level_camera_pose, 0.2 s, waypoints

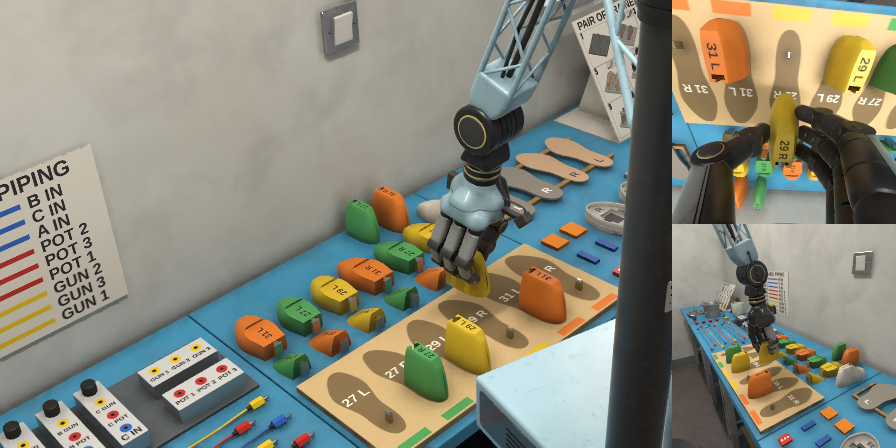R 148 933 1354, -11 99 11, -74 -1 -67, 32, tips 0 -28 175, 30 22 177, 0 27 178, -30 26 178. Camera 1067, -5 53 85, 100 9 0
R537733588489599511426499433032t500500500i500500500m500500500r500500500

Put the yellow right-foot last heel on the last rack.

R544734579491599511424500435017t500522492i500492498m500487496r500486496
